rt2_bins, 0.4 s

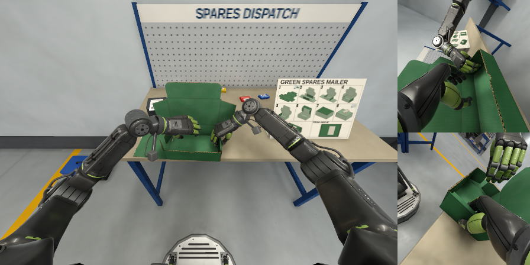R 514 -105 37, -1 3 -100, -14 99 4, 2, tips 16 44 123, 20 62 125, 4 60 124, -12 57 121, -27 58 109. L 495 43 123, 49 -15 -86, -11 97 -23, 48, tips 15 -16 124, 21 -79 126, 4 -78 125, -12 -79 122, -28 -80 109. Base. Head 0 45. Camera 105 -1 532, 70 0 -71, 0 -100 0

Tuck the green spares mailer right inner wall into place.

0 128 128 128 128 128 128 255 128 128 128 128 128 128 128 128 128 128 128 128 128 128 128 119 113 130 103 138 178 128 128 128 128 128 128 128 128 128 128 128 128 128 128 128 128 128 128 128 128 128
